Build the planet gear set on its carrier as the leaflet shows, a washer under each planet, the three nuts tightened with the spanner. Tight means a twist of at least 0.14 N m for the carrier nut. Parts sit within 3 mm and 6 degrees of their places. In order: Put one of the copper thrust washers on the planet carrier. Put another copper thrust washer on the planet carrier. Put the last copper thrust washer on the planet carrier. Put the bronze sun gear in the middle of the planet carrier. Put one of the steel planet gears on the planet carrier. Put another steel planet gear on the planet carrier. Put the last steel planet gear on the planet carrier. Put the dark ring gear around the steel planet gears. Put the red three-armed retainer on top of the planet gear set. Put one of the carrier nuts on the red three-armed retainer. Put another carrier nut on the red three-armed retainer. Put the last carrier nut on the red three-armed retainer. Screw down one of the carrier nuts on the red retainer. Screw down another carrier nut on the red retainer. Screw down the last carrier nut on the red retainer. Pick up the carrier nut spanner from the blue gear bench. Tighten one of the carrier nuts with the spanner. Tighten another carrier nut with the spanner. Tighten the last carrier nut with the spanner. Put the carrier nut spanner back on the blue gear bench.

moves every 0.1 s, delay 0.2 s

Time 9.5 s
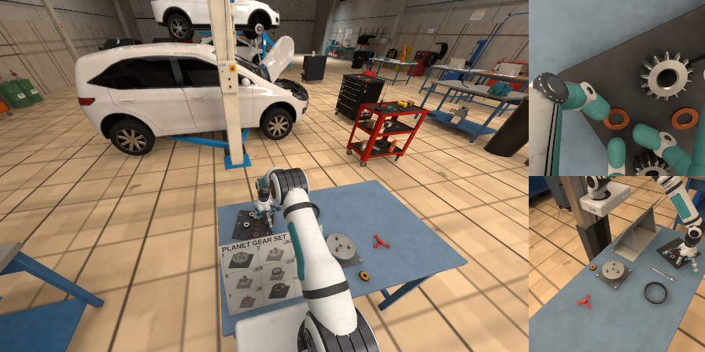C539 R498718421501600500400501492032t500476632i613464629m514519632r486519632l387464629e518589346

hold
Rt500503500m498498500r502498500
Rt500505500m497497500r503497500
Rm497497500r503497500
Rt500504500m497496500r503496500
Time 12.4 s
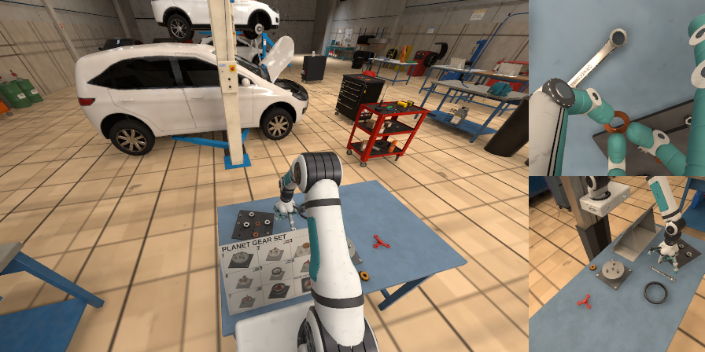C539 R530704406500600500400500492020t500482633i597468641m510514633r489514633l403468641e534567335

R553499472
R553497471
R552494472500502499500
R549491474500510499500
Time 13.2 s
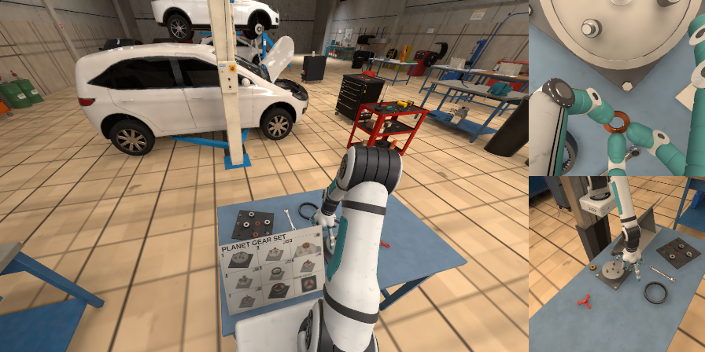C539 R577699382500600500401499515020t500482633i597468641m510514633r490514633l403468641e558556321

R527492486500520500500
R519498491499512500500
R509505496
R502506499
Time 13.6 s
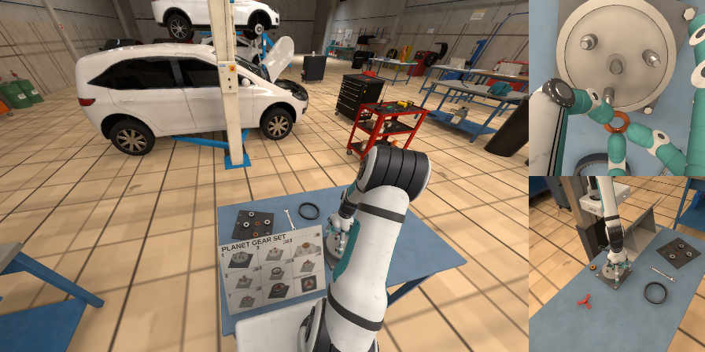C539 R590696376500600500412500547020t500482633i597468641m510514633r490514633l403468641e562554317

R499503499
hold
hold
hold
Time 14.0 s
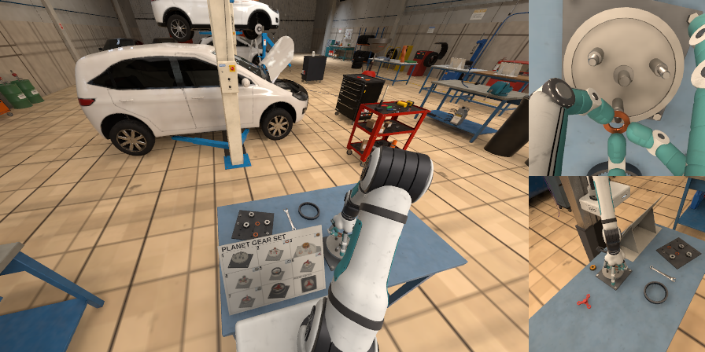C539 R592698375500600499413500550020t500482633i597468641m510514633r490514633l403468641e564556318

R500499499
hold
R499499499
hold
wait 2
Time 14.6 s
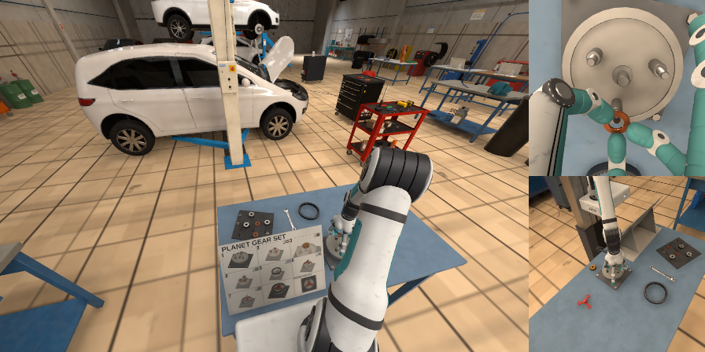C539 R592698375500600499413500550020t500482633i597468641m510514633r490514633l403468641e564556318

R499505501501500496500
R498510503502500493500
R497511502
R499508500
R500504499
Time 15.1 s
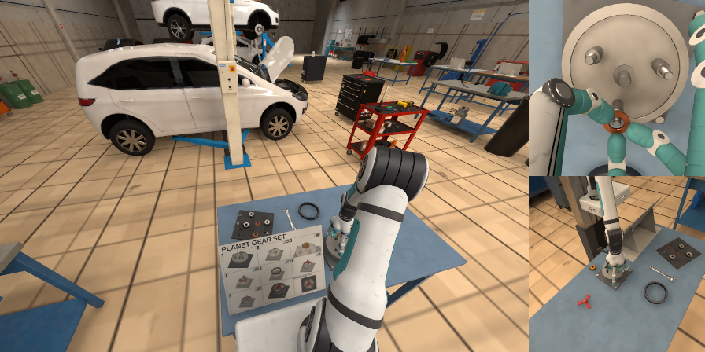C539 R592700376505600501414504550020t500482633i597468641m510514633r490515633l403468641e562556320

hold
hold
R500500499
R501502498
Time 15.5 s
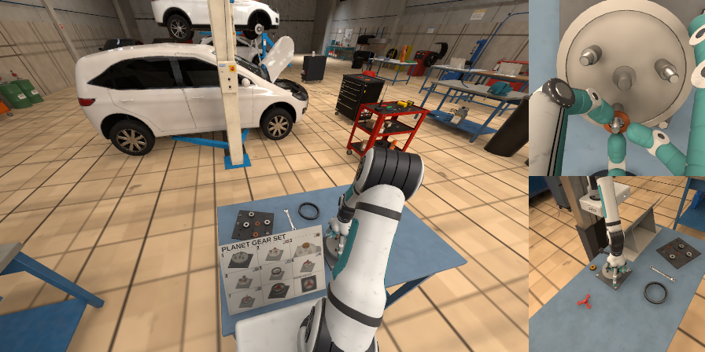C539 R591703376506600501414505550020t500482633i597468641m510514633r490515633l403468641e563558321

R501503498
R501503498
R500502499
hold
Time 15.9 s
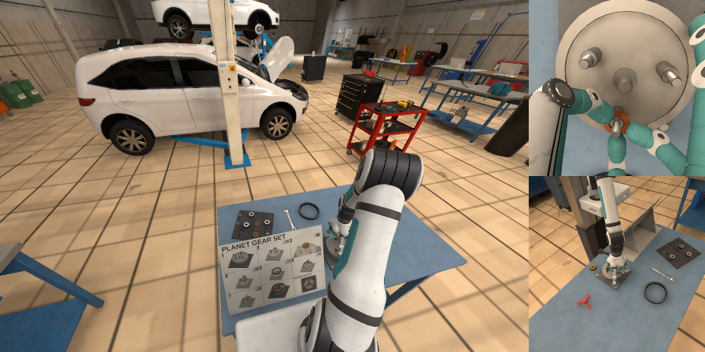C539 R592704376506600501414505550020t500482633i597468641m510514633r490515633l403468641e563558321

hold
hold
R500502499
R500505499t500504497m499498499
R500506500
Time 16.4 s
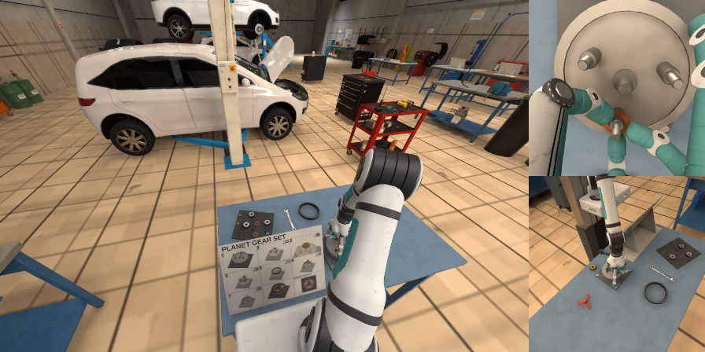C539 R592704376506600501414505550020t500482633i597468641m510514633r490515633l403468641e563559322

R500504500t500503498
R500502499t500501499m500499499r500499499
Rt500499500m500500499r499500500
Rm500501500
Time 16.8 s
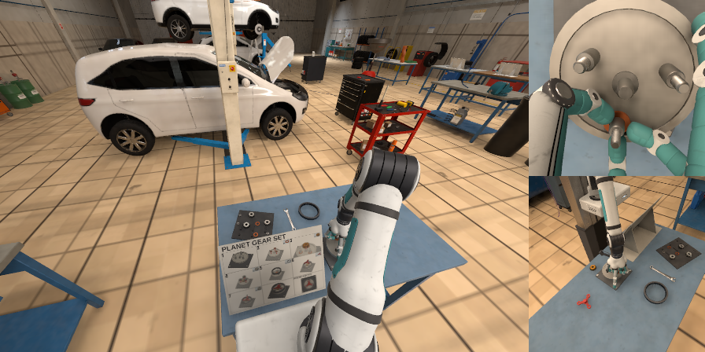C539 R592707376506600500414505550020t500482633i599467639m511514633r490515633l403468641e564560323

Rt500498500m501501500r499501500
Rm501502500r499502500
Rt500497500i497501502m502503500r498503500
Rt500496500i502500499m503504500r497504500l495498497
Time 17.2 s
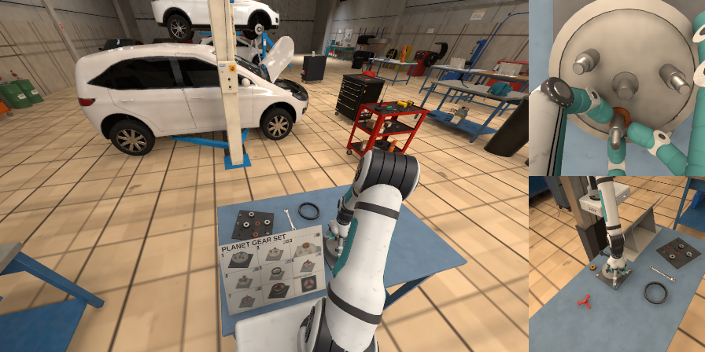C539 R592707376506600500414505550022t500480633i600467639m511515633r489515633l403468641e564560323

Ri508498495l490497494
Ri509497494l488497492
R499498498i509497493l491498493
R499491498500500501500l495498495
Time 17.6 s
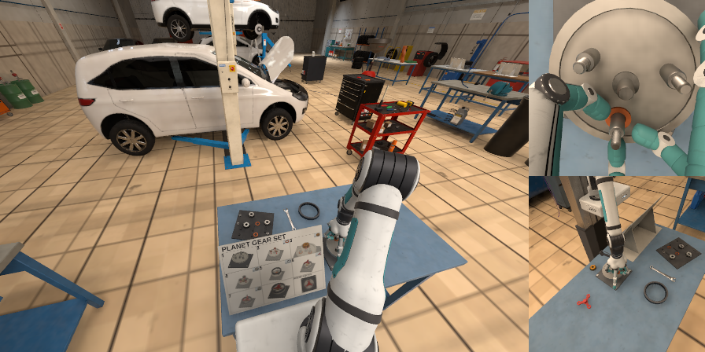C539 R592707376506600501414505550031t500476633i607465634m514519633r486519633l393465635e564560323

R500484499500500502500i503499497l497499497
R501480499500500503500l496499496
R501480499499500504500i502500498l496499496
R501484499i503499497
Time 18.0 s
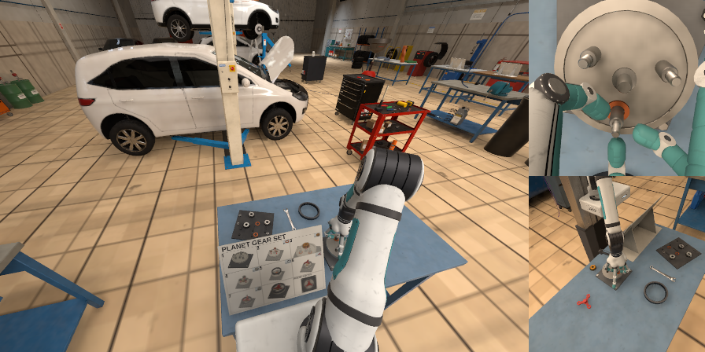C539 R592702376504600501413503550032t500476633i611464631m514519633r486519633l391465633e564558321

R501489499500500502500
R500495499
hold
hold
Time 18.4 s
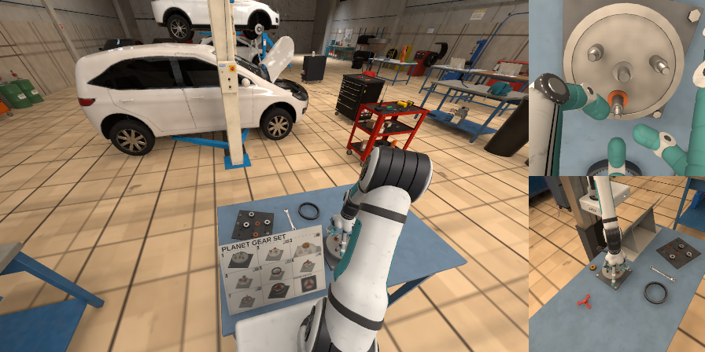C539 R592697376500600500413500550032t500476633i611464631m514519633r486519633l391465633e563555318

hold
R495491503
R490485509
R479486520
R468490529
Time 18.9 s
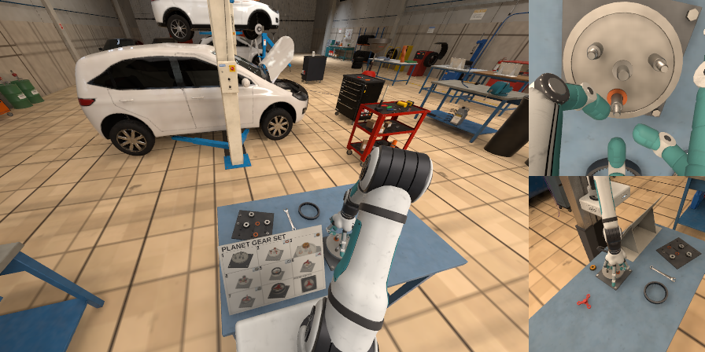C539 R591695377500600500413500550032t500476633i612464630m514519633r486519633l391465633e562555318

R461492535
R459493535
R456493532
R454493527
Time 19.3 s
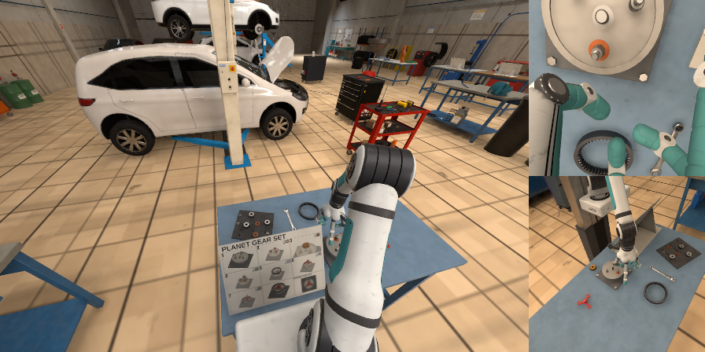C539 R579691389500600500413500550032t500476633i612464630m514519633r486519633l391465633e556555321

R451495522
R448498520
R446500516
R446500514
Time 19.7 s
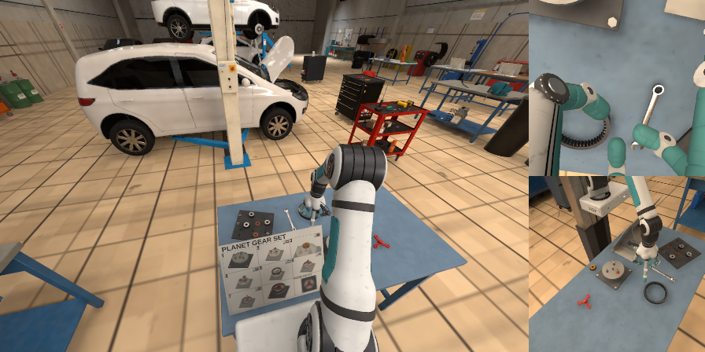C539 R558688402501600500413501550032t500476633i612464630m514519633r486519633l391465633e547558326

R447500514
R447504513500501501500
R447509509500504501500
R448514504500509500500
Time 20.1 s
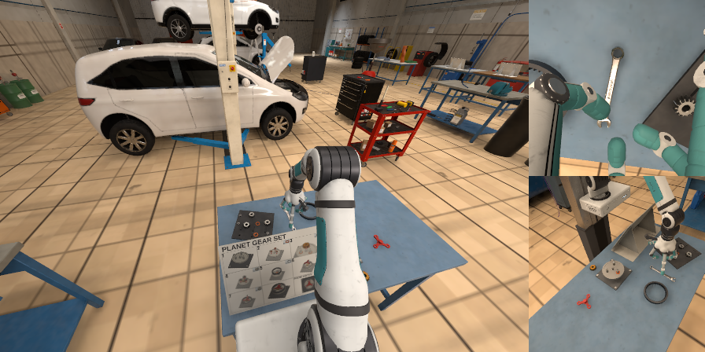C539 R532689410501600500414501550032t500476633i612464630m514519633r486519633l391465633e534562331

R449519498501514500500
R450524494501518501500
R454527491501521501500
R459528490500521501500
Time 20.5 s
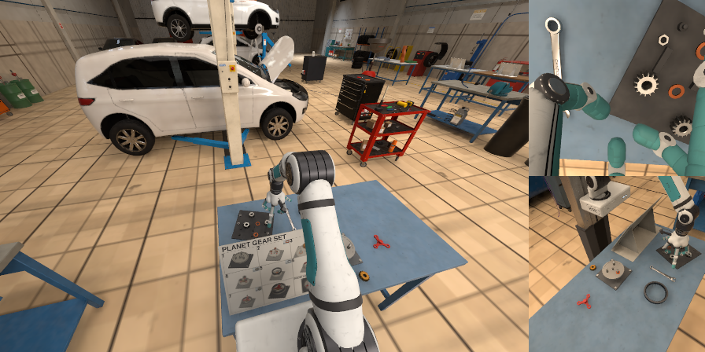C539 R509697411501600500423501564032t500476633i612464630m514519633r486519633l391465633e523569335

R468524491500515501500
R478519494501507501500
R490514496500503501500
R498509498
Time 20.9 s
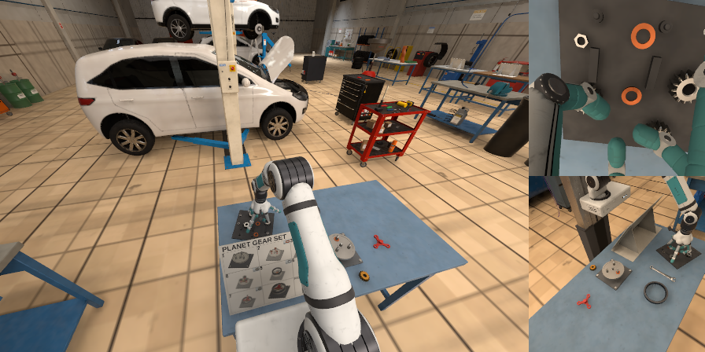C539 R492708407501600500442501581032t500476633i612464630m514519633r486519633l391465633e515575337

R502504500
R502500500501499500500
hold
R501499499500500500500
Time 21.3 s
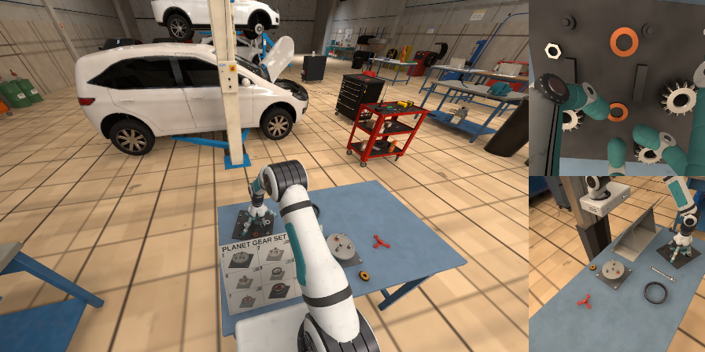C539 R490712407500600500443500582032t500476633i612464630m514519633r486519633l391465633e514577338

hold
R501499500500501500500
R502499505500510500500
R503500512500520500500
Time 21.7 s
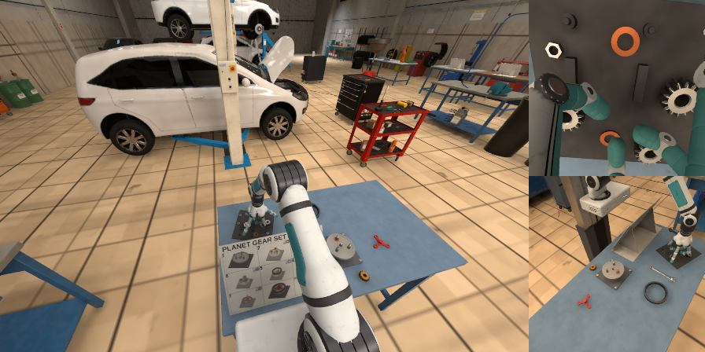C539 R490712407500600500443500582032t500476633i612464630m514519633r486519633l391465633e514577338

R505501515500525500500
R505500515500526500500
R504500515501526500500
R504500515501525500500
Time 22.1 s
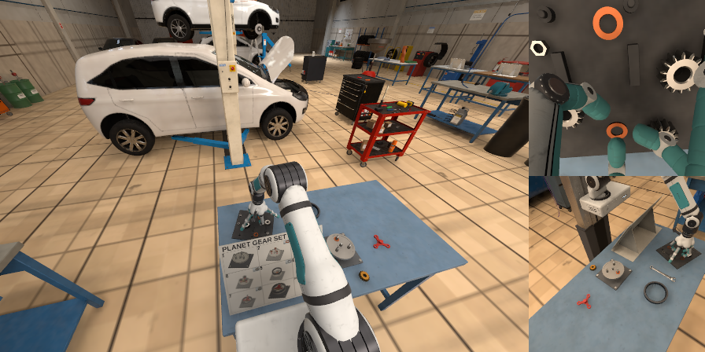C539 R491712411501600500465501594032t500476633i612464630m514519633r486519633l391465633e514580340

R504501512500521501500
R503501508500515501500
R502499504500508500500
hold
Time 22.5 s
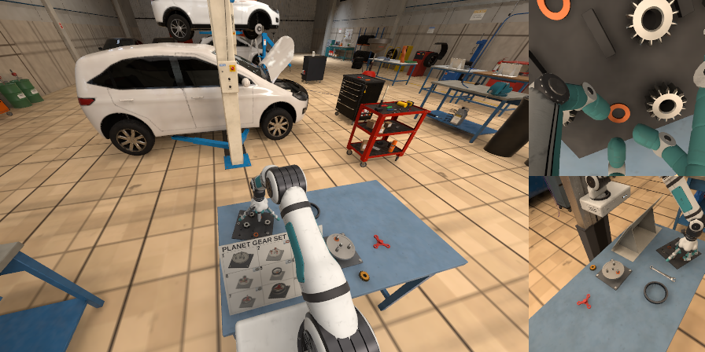C539 R493713418500600500502500600032t500476633i612464630m514519633r486519633l391465633e515584343

hold
R501499499501500500500
hold
hold
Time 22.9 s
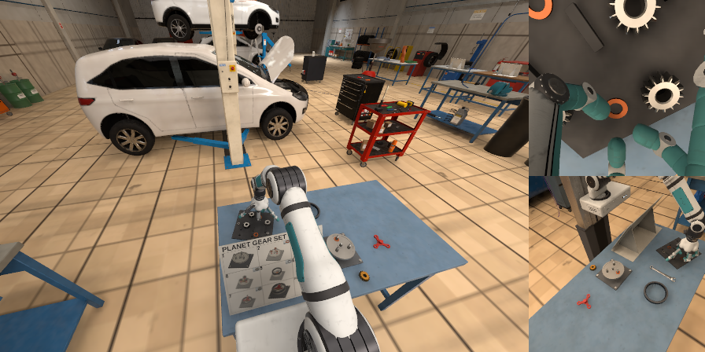C539 R493713419500600499509501600032t500476633i612464630m514519633r486519633l391465633e515585343

hold
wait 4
R502504499
R501509498
R501510498
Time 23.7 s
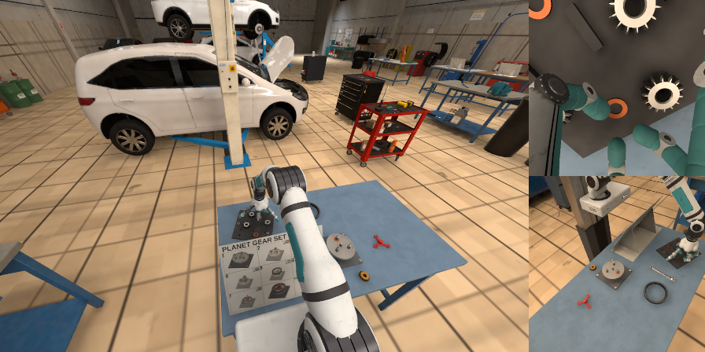C539 R493714419500600500509500600032t500476633i612464630m514519633r486519633l391465633e515586343

R501508499
R502506499
R502505499
hold
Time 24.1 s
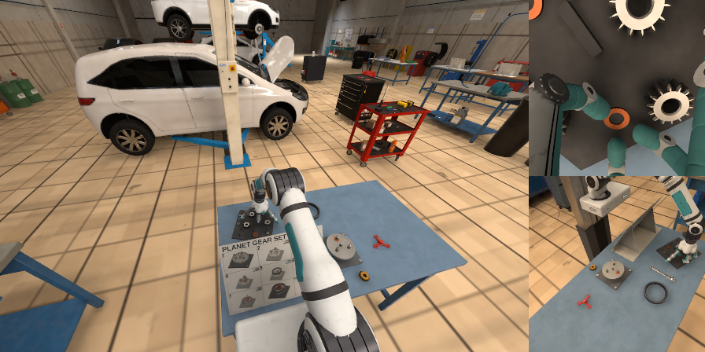C539 R493718419501600500509500600032t500476633i612464630m514519633r486519633l391465633e515588344

R501500499
Rt500502500i501500499m499498500r501498500
Rt500505500m497496500r503496500
Rm497496500r503496500
Rt500505500i502499498m497496500r503496500
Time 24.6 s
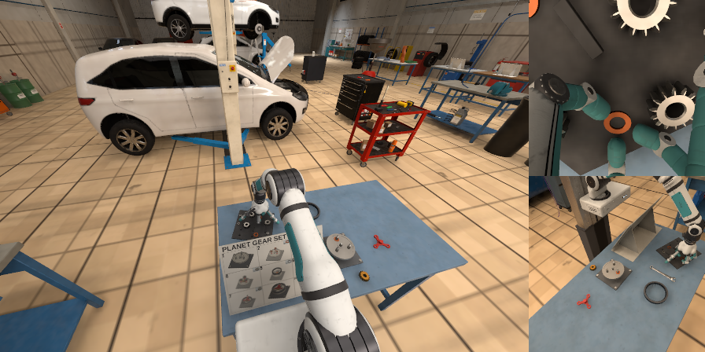C539 R493719419500600500509500600031t500477633i611464631m514519633r486519633l391465633e515589345

Rt500504500m497496500r503496500
Rt500505500m497496500r503496500
R501498499t500500499m500500499r504495499
R501495499t500503497m498498497r502498497l497499497
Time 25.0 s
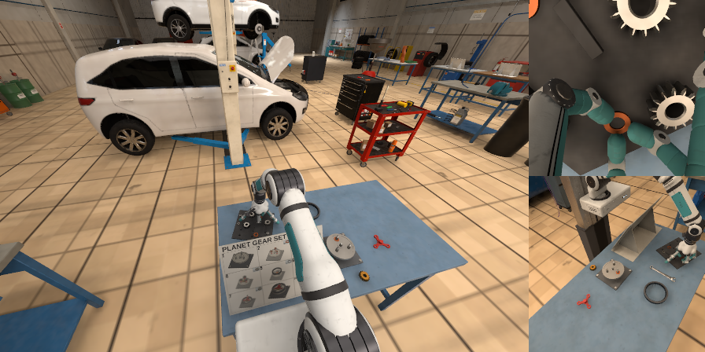C539 R493719419500600500509500600020t500482633i611464631m511515633r489514633l391465633e515589345

R501491499i498501502m498497497l500500499
R502488499i497501503m498498498l501500501
R502490499i496501503
R501494500i497501503r500498499l500500499
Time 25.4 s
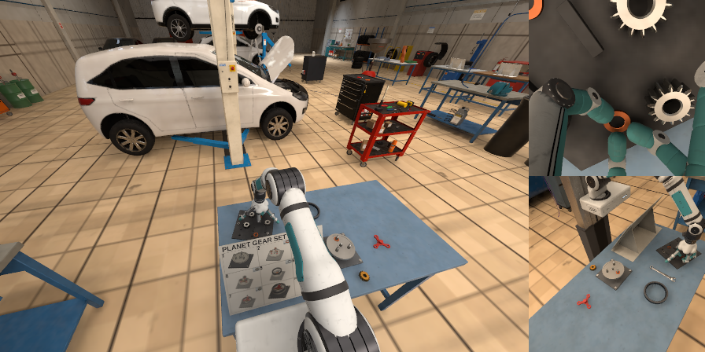C539 R493717419500600500509500600019t500482633i611464631m511515633r490514633l392465633e515587344

R501497500l501500500
Ri497501503m499497499l501500501
Ri498501502r501498499l504501503
R502498499
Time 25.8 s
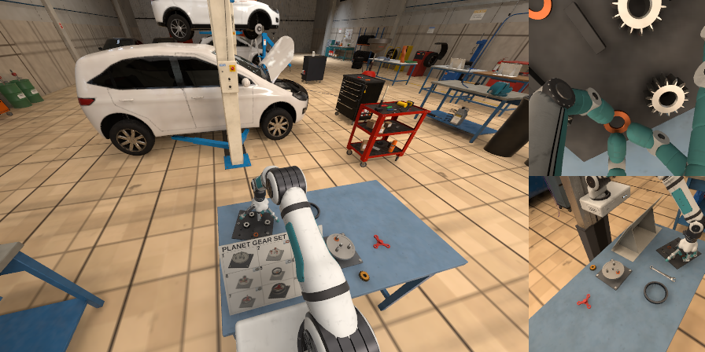C539 R493714419500600500509500600019t500482633i608465634m510515633r490514633l394466635e515586343

R507489496l502501501
R514480493m498497498l502501501
R526475490500503500500l502501501
R538475488499508500500l503501502
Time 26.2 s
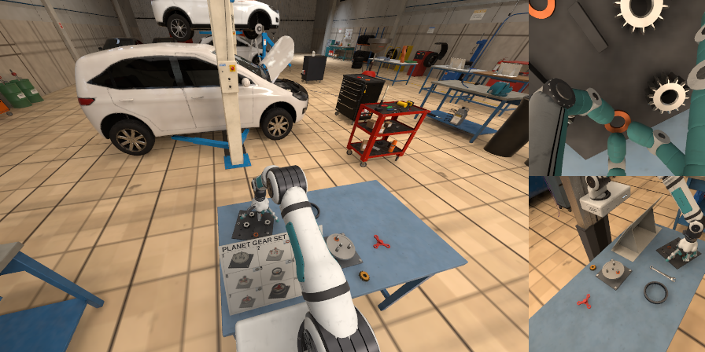C539 R495711418500600500509500600019t500482633i606466636m511515634r490514633l397467637e517581341

R547481488499517501500
R553488489500526500500m498497497
R556492489500530500500i499500501l502500501
R558492489500530500500
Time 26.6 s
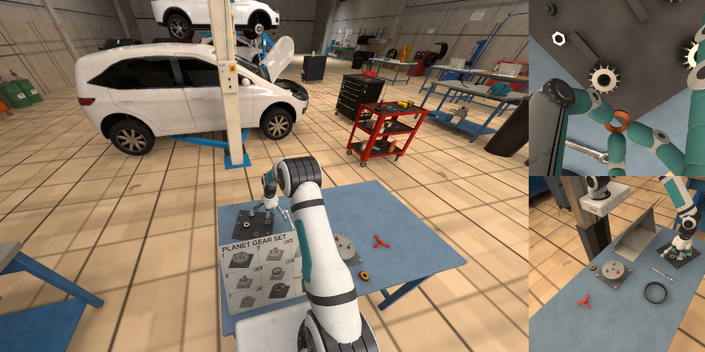C539 R509703414500600500523500597019t500482633i606466636m511515634r490514633l400468639e524573338

R560493488499530500500
R560494487499529500500
R559494484500528499500
R557494479500526499500
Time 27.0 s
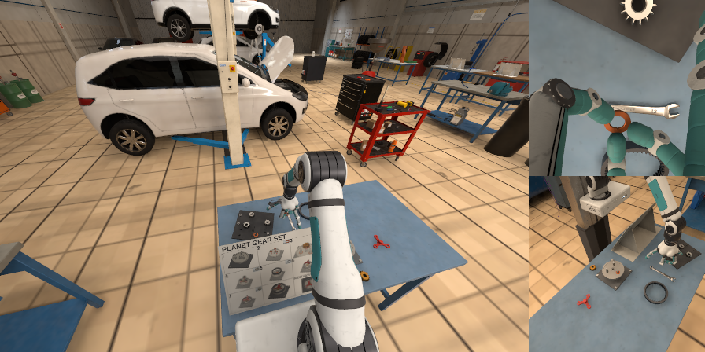C539 R537700408499600500568501574019t500482633i604466637m511515633r490514633l402468640e540566334

R554493473500516499500
R551492468
R547493465
R545494462500500500500
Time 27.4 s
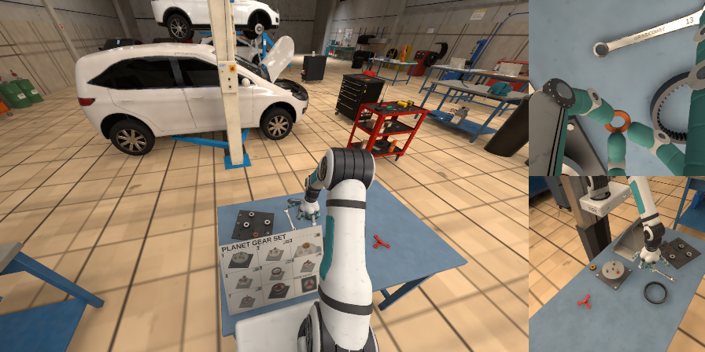C539 R559698400499600500587500550019t500482633i604466637m511515633r490514633l402468640e548562330

R544495460
R544495459
R543497459
R542498461
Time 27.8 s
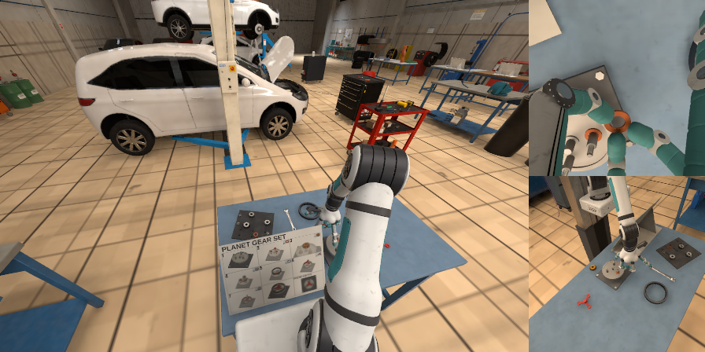C539 R579695384499600500587501550019t500482633i604466637m511515633r490514633l402468640e557555321

R537501469
R530504478
R520506486499500499500
R512505492
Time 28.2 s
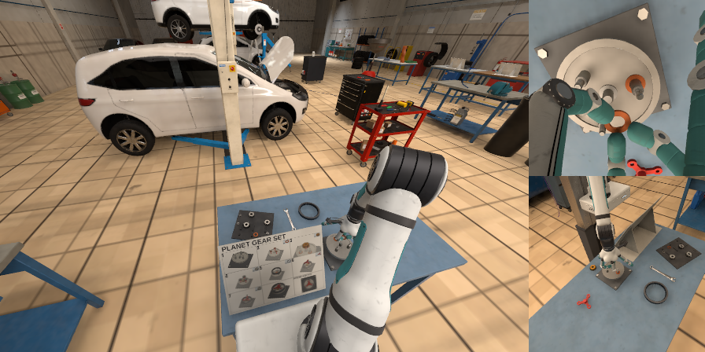C539 R597695369499600501587500550019t500482633i604466637m511515633r490514633l402468640e565552313

hold
hold
hold
R500499499
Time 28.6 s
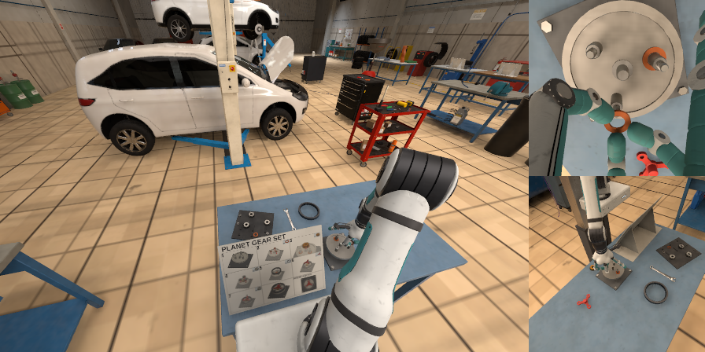C539 R603697365500600500587500550019t500482633i604466637m511515633r490514633l402468640e568554313

hold
R499499499
hold
hold
hold
